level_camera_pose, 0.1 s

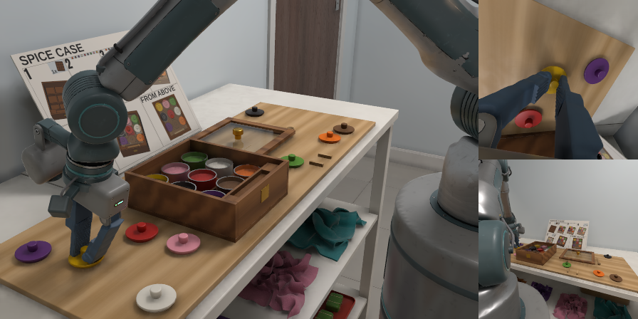R -244 438 649, -23 96 13, -82 -26 50, 14. Base. Camera 1270, 0 41 91, 100 0 0
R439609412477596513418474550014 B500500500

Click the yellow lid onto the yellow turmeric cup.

R439607413477596513417474550008
